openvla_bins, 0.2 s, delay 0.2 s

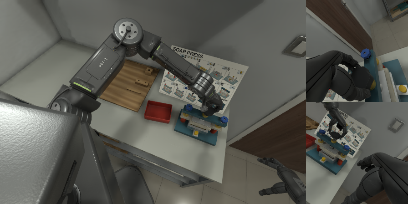R 355 241 460, -25 37 90, 32 -84 43, 81, tips 13 -10 103, 18 89 104, 3 90 105, -11 90 102, -24 88 86. L 258 37 651, -4 54 84, -100 5 -8, 45, tips 14 -9 105, 21 -67 105, 6 -68 105, -8 -36 47, -18 -35 42. Base. Camera 753, 4 -55 -83

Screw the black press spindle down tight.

128 128 128 128 128 128 255 128 128 128 128 128 128 128 128 128 128 128 128 128 128 128 128 127 127 128 128 128 148 131 142 130 128 120 129 128 121 130 128 128 128 128 128 128 128 128 128
